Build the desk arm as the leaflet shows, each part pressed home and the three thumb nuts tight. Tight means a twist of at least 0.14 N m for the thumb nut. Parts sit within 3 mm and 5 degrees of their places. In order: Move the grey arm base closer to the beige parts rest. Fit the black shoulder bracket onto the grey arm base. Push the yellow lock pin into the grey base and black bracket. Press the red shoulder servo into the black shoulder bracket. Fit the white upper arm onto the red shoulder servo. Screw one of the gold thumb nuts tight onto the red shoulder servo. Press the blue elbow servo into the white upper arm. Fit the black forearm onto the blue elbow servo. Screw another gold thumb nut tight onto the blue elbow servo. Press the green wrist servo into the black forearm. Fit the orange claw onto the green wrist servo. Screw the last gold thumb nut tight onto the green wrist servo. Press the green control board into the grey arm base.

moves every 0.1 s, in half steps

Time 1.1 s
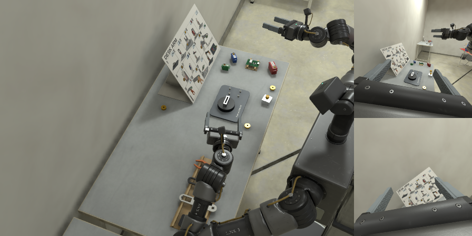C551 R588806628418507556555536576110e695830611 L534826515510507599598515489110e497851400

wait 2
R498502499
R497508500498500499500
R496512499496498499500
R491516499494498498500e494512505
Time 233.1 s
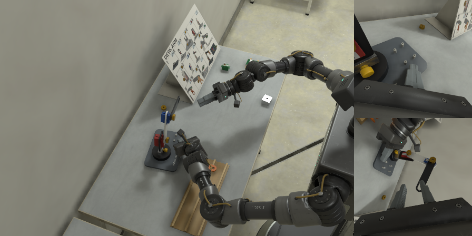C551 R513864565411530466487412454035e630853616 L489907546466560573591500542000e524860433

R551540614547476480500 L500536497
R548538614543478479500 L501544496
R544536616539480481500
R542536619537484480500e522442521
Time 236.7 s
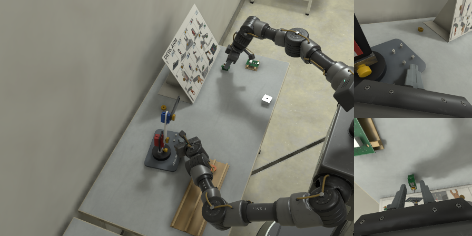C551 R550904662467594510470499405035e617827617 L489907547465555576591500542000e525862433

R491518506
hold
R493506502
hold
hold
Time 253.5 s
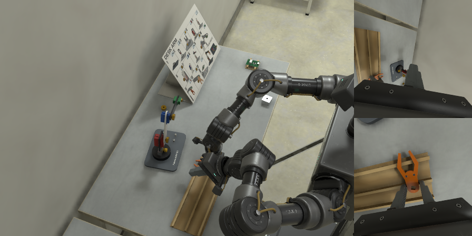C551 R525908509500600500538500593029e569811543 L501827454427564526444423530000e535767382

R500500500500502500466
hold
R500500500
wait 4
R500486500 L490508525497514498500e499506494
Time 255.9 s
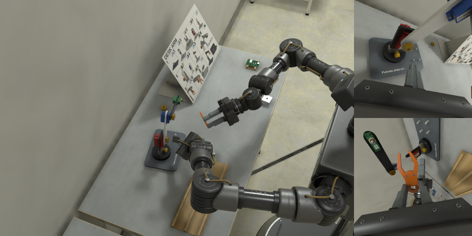C551 R517861536408524468535587466029e617842613 L489889532458565563562470572000e514816430

R469488566430552525500 L507578572464524528500e528524624
R465494568426552523500 L506560559471520523500
R464500570423550521500e492608430 L504546542477514518500
R463506564427544516500e479582427 L501534523489508509500
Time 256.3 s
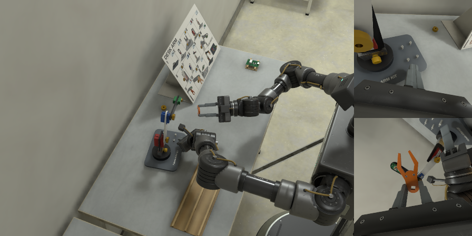C551 R510859552400498499500558418029e619866603 L490903545455570555576498565000e520821453

R464510556430540511500e474566427 L502530507
R470510545442532508500e474548437 L501524498
R478510531459524505500e477528453 L498518499
R483508517476512502500 L500526500
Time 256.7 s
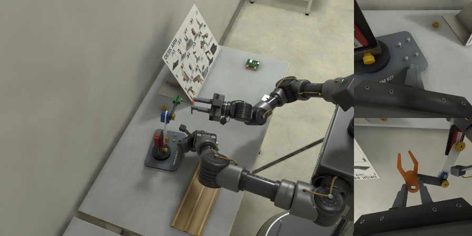C551 R504860562403496524476518405029e614876591 L490907546455570555577499564000e521824455

R484506508 L500538500
R485506504 L501540498
R488504503
R489504502
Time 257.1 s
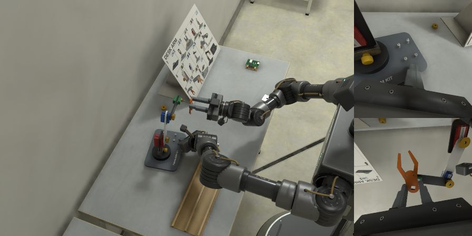C551 R502860563403496526474514404029e613876590 L490907547453568556577499564000e521825455

hold
hold
hold
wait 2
R489508505
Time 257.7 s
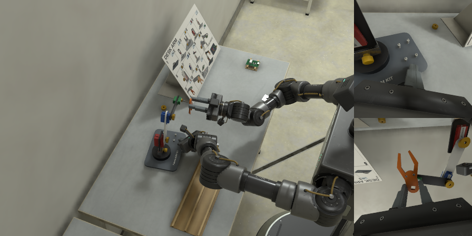C551 R502860563403496525474514404029e613876590 L490907547453568557576499564000e521825455

R486508505
R489508505
hold
hold
hold
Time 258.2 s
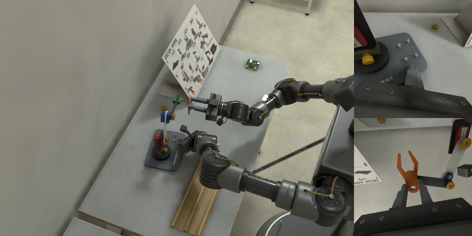C551 R501861563403496525474514404029e613876590 L490907547453568557576499564000e521825455

R486504505 L502544494
R477504508500500497500 L502546494
R467504508500498497500 L503550492
R463506510500496497500 L503552492492500494500
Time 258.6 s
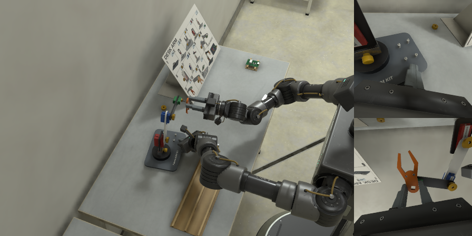C551 R498860564403497525475515404029e611875590 L490907546453567557576499565000e521826454

R466504510499496494500
R469502509498498493500
R470504508497498490500
R470504508497498490500
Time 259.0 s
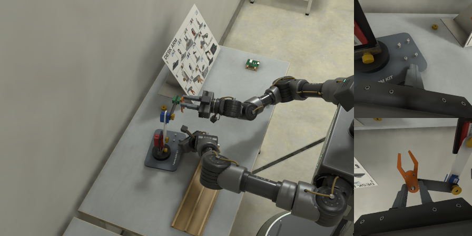C551 R493860565403500523477514404029e609872590 L490907546452567557576499565000e521826454

R470502510498498493500
R470506510499498494500
R471508509499496494500e491484506
R467508511499496494500 L501552496
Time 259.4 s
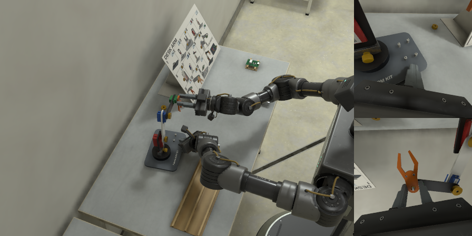C551 R489859566403505522479514403029e607870591 L490907546452567557576500565000e521826454

R463510513498496496500
R463510513498496496500
R466510512
R467510511 L495552494
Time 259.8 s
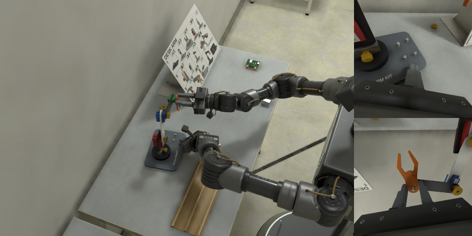C551 R487859567402507519482514403029e607868592 L491907546452567557576500565000e521826455

R469510509498500499500
hold
hold
hold
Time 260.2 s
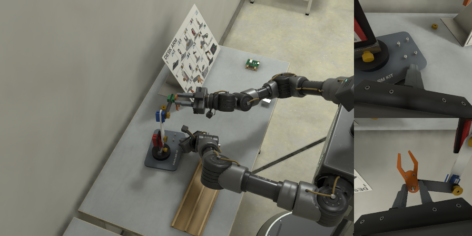C551 R486859567402508519483514403029e606868592 L491907546452567557576500565000e521826454

R480512507500502500500 L498552496
R488512506499504502500
R499512502500506503500
R508512499501506506500
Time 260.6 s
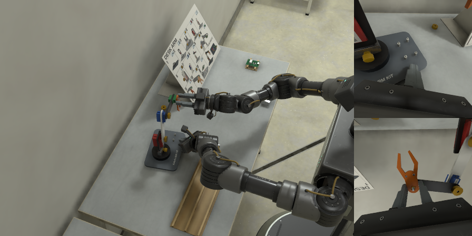C551 R488859566402506521480515403029e607869591 L490907546452567557576500565000e521826454

R514514498501504508500 L499552494
R515514496503502510500
R512512497502502507500
R506510499500500503500
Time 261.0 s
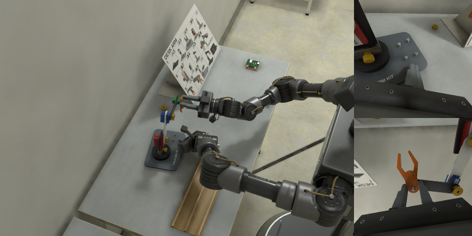C551 R492860565403499523477515404029e609873590 L490907546452567557576499565000e521826454

hold
R499508502
hold
hold
R493506502
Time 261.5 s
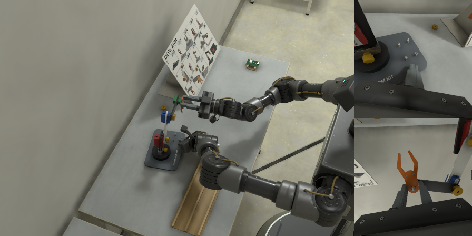C551 R493860565403497523477515404029e610873590 L490907546452567557576499565000e521826454

hold
R498506503500500500500
hold
hold
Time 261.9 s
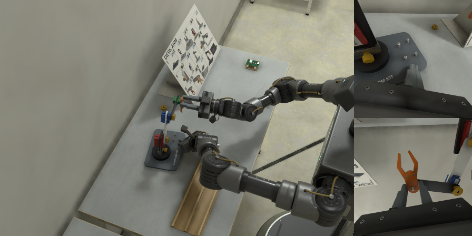C551 R492860565403497523477515404029e609873590 L490907546452567557576499565000e521826454

R495506504498500499513
hold
hold
R495508504
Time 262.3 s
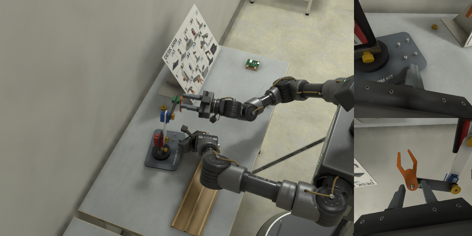C551 R493860565403497523477514404042e610873590 L490907546452567557576499565000e521826454

hold
R504510501 L500534497494502495500
R527510497 L500508500498500499500
R543502492497498500500 L496486502500500500500
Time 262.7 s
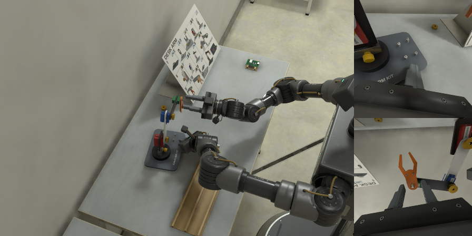C551 R496861565403498523477514404042e612875591 L490907546452567557576500565000e521825454

R554486487494492508503 L498468503
R566464491493488512500e547498537 L503450490504488495500
R576442501493486512500e551482552 L508444469510470490500
R574430514495490511500e550472557 L509436450519452484500
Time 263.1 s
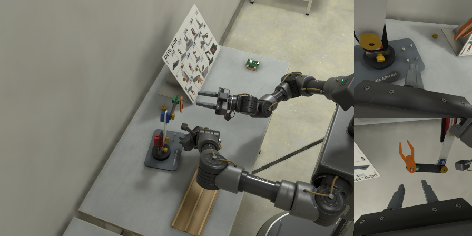C551 R512852563401491514485508401045e621874598 L491896542447566553566492575000e519820451

R564424527 L511426431524440480500
R554418537500500500500 L511422421529436481500e491472469
R545414543504504495500 L511426421530440482500e493472475
R533418549506510492500 L511434424531446485500e497476478
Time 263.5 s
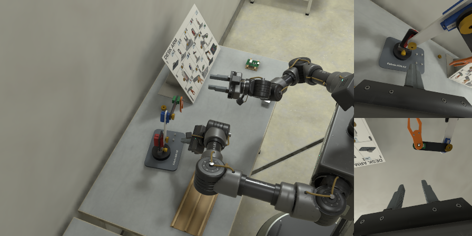C551 R523834572402492516484509402045e629863610 L493880526435564541525466591000e517814443

R519424551507512490500 L510440425529450487500e500458490
R507440542507510490500 L510446425529452487500e508422499
R500458530506508492500 L510446428531454488500e516400502
R501480516504506495500 L513446425534456488500e522396494
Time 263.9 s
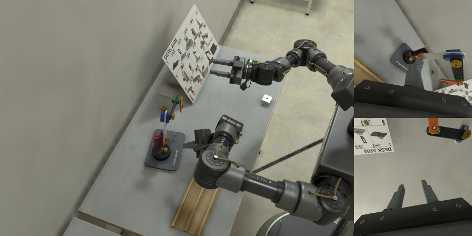C551 R525822580403497523477515404045e631845619 L495868510429562533490444582000e518799441

R501492506 L513442415538454486500e529386481
R500500500 L511442407542452483500e537380473
L513438401546450481500e552372463
L514434399549450481500e556380447
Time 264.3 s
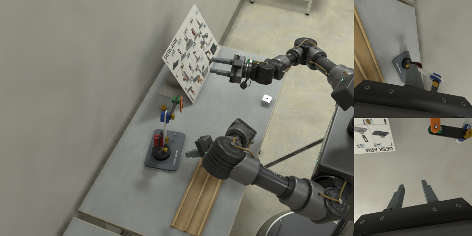C551 R525822580403498523476515404045e632843620 L498854490426561528458425551000e526774434

L514432399550448479500e546408420
L514432399554448477500e537436391
L512432399557450477500e536454370
L508432407554454477500e540466361
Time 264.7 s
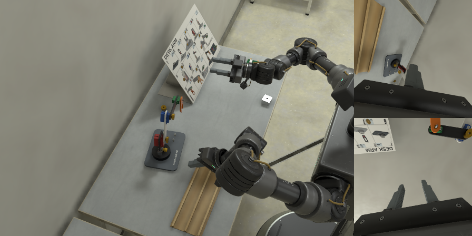C551 R525822580403498523476515404045e632843620 L500841471426562525437422505000e534758412

L508434414553454479500e546480363
L509444430546460481500e545494381
L507456450536470484500e536500410
L501472471523482489500
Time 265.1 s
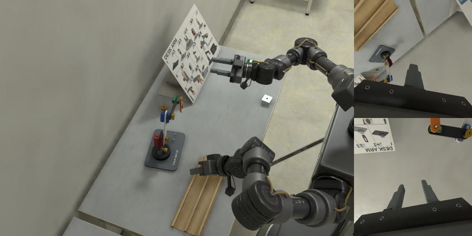C551 R525822580403498523476515404045e632843620 L502828456427564526432438461000e543756386

L499490487508492496500
hold
L500500503
hold
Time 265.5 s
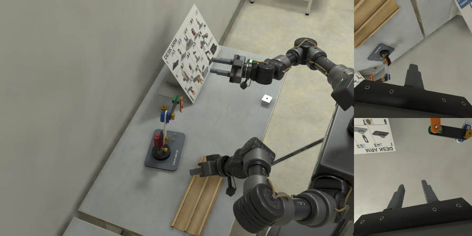C551 R525822580403498523476515404045e632843620 L502827454428564526432441457000e544756383

hold
hold
R502498497 L500500497
R505496496
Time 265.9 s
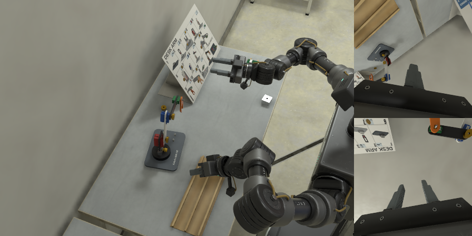C551 R525822580403498524476515404045e632843620 L502827454428564526432441457000e544756383

hold
R503498500
hold
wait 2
B505500500
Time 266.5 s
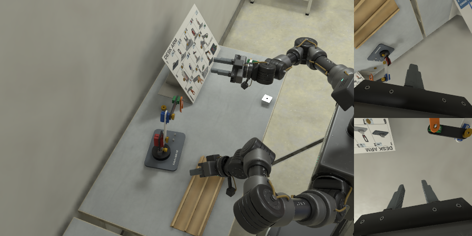C551 R526821580403498523476515404045e632842620 L502827454428564526432441457000e544756383

B515500500
B528500500
R492506504498500499500 B540500500
L489506505 B550500500
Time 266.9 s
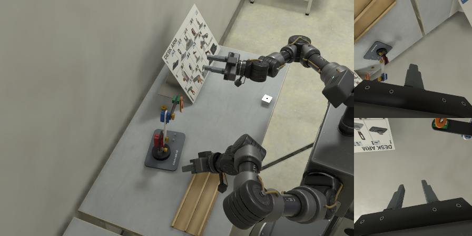C551 R517821584403498524476515404045e622842625 L492826459427564526432440457000e534756388

B557500500
B560500500
B561500500
B559500499
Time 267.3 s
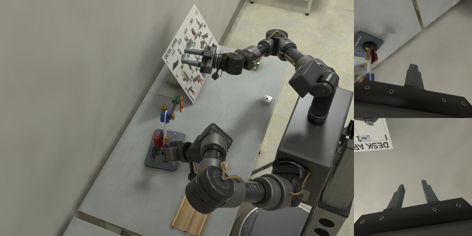C551 R495821594403498524476515404045e599842636 L471827469428564526432441457000e511756399

B555500499
B545500500
B535500500
B523500500
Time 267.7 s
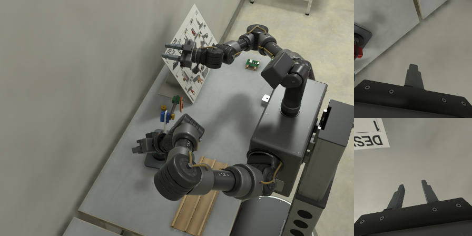C551 R473822605403498524476515404045e580842645 L449827479428564526432441457000e492756408

hold
hold
hold
hold
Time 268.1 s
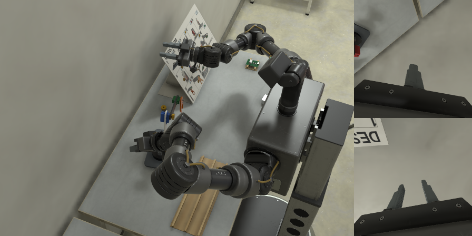C551 R472821605403498524476515404045e578842646 L448827480428564526432441457000e490756409

hold
hold
hold
hold
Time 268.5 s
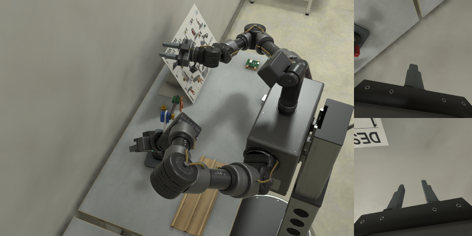C551 R472821606403498524476515404045e578842646 L447827480428564526432441457000e490756409

R492502484520490493500
R477510471541480485500
R469520460557470480500
R468530452569462474500
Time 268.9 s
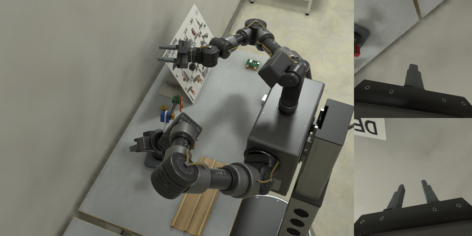C551 R468823600401503511492542409045e578835647 L448827480428564526432441457000e490756409

R471536449575456475500e488442506
R473540448575452478500
R478546452575450483500
R483552455573446484500
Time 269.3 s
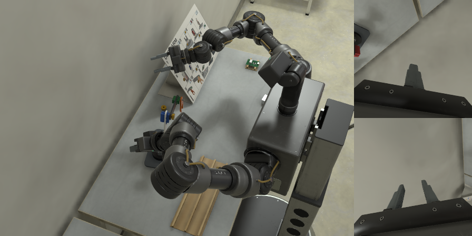C551 R462832589404521483527582449045e574825647 L448827480428564526432441457000e490755409

R488556459571444488500
R493556465569444491500
R497560470568440495500
R502562474565438496500e463462480
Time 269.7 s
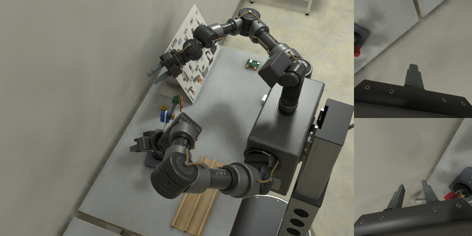C551 R460843582416541463542591504045e567820645 L448827480428564526432441457000e490755409

R507566480564438497500
R508564489563436499500
R510566493562434500500
R513568499560432499500
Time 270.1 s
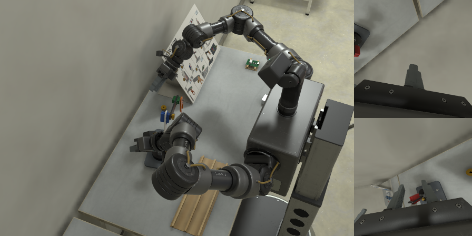C551 R461857579439563453527573563045e558812639 L448827480428564526432441457000e491756408

R515568506557432500500
R517568515557432500500
R519568521556430498500e448456449
R519566529554426495500e442454438
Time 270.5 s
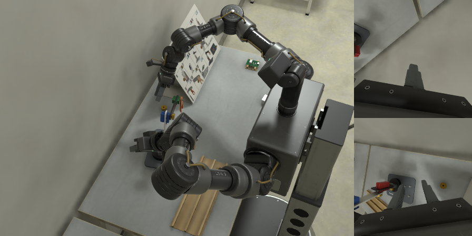C551 R465873581463583459485538591045e547803630 L448827480428564526432441457000e490756408

R517566535553428492500
R517568542551428491500
R514562545547432487500
R510556547541436485500
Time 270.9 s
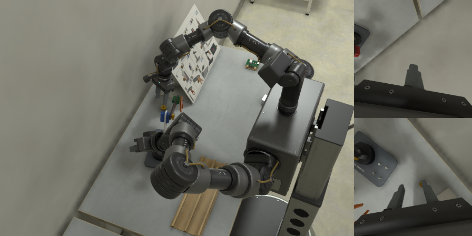C551 R469889590489598484434505575045e534798614 L448827480428564526432441457000e490756409

R507546542532448486500e458518439
R504536532523462489500e469528458
R503526517512480494500e482526477
R504518505e491518491
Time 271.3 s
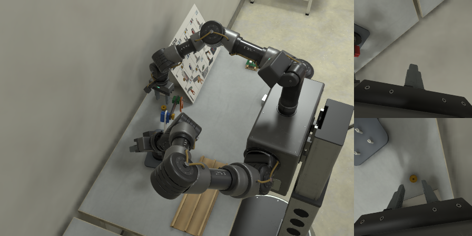C551 R470896597500600499415501553045e527802604 L448827480428564526432441457000e490756409

R503512500e497514500
R500506500
hold
hold
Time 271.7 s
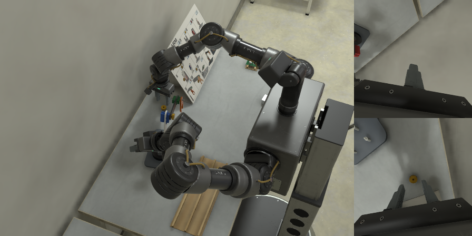C551 R470899597500600500415500552045e527804605 L448827480428564526432441457000e490756409

hold
R501508498
R500518500502502501500
R499532502
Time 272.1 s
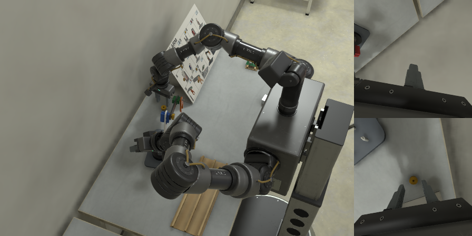C551 R470902597500600500415500553045e527805605 L448827480428564526432441457000e490756409

R499540502500502500500
R500542500500502500500
R500538500500502500500
R500526500
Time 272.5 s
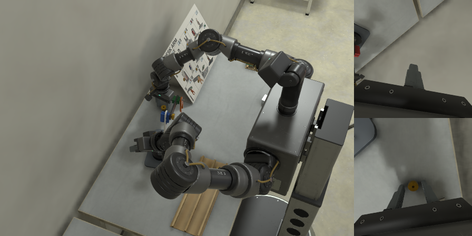C551 R470910597500600500416500554045e525812604 L448827480428564526432441457000e490756409

R502514501
hold
hold
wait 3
R499500502
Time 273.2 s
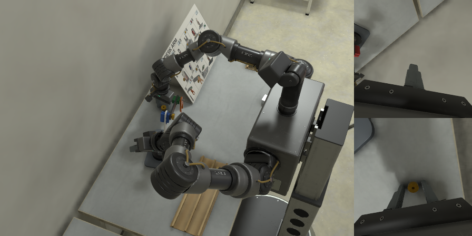C551 R470911597500600500416500554045e525813604 L448827480428564526432441457000e490756409

hold
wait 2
R502500501500500500460
R502500501500500500460
R500500500500500500460
